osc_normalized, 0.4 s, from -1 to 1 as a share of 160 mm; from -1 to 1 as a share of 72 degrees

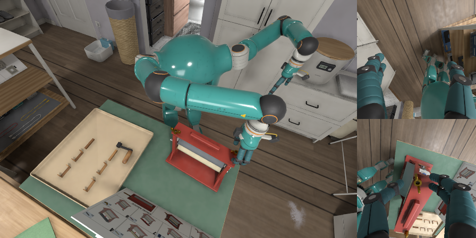R 538 9 238, 0 -1 -100, 92 -39 0, 52, tips 0 -35 146, 12 34 146, -12 34 147. L 240 420 182, 0 0 -100, 42 -91 0, 126, tips 0 75 145, 12 -74 147, -12 -74 147. Base. Camera 727 -286 782, -55 19 -81, 26 96 5

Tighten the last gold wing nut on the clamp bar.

[-0.002, -0.015, -0.006, 0.000, 0.000, 0.625, 0.17, 0.000, 0.000, 0.000, 0.000, 0.000, 0.000, 0.000, 0.000, 0.000, 0.000, 0.000, 0.000, 0.000, 0.000, 0.000, -1.00, 0.000, 0.000, 0.000, 0.000, 0.000, 0.000, 0.000, 0.000, 0.000, 0.000, 0.000, 0.000]
